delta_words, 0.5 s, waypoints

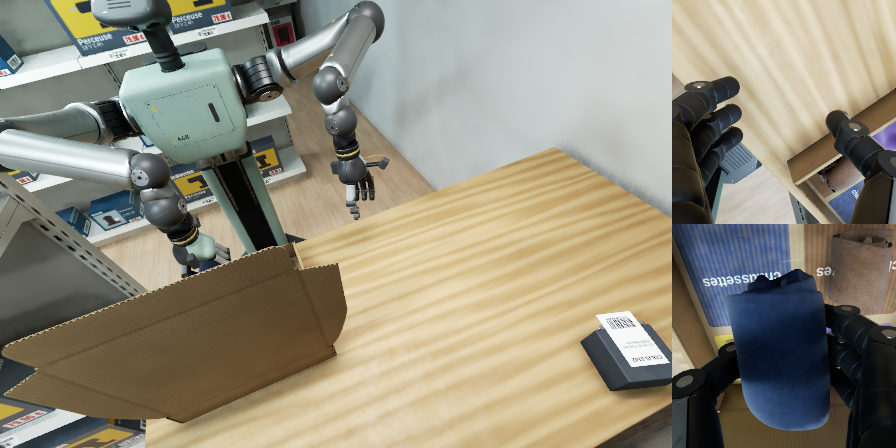R -393 625 413, 1 100 -5, 94 1 35, 35, tips 0 -27 145, 23 27 147, 0 26 146, -23 26 147. L -4 589 589, 12 97 -21, -29 -17 -94, 68, tips 0 44 145, 23 -42 147, 0 -42 147, -23 -42 147. Base. Camera 805, -9 74 66, 99 12 0

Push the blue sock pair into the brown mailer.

R left 32 down 111 near 9 tipaway 1 close 1t500501500i500500500m500499500r500500500 L right 0 open 1t500500500i500500500m500500500r500500500
